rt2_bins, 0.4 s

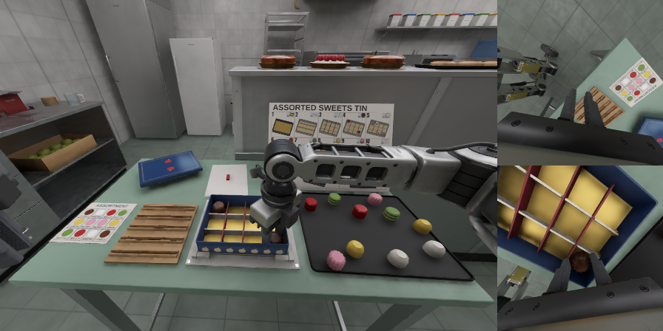R 385 -94 903, 0 0 -100, 60 -80 0, 37. L 308 310 1032, 0 0 -100, 94 34 0, 16. Base. Camera 129 -9 1268, 84 -9 -54, -10 -99 0

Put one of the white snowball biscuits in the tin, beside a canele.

0 129 128 140 128 128 128 169 128 128 128 128 128 128 218 128 128 128
